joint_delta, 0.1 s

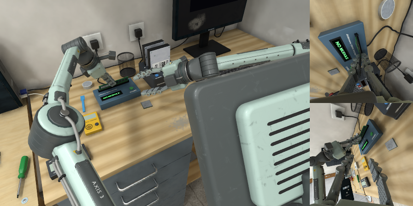R joints 115 45 -107 117 -119 34 -27, 625 -5 143, 67 57 -48, -46 -19 -87, 50. L joints 109 12 -122 39 -38 65 -77, 797 64 73, 26 -42 -87, 96 1 29, 2. Torso joints 205. Camera 97 219 579, 66 -33 -68, -48 -88 -4

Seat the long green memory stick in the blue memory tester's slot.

L495497504489503511487498
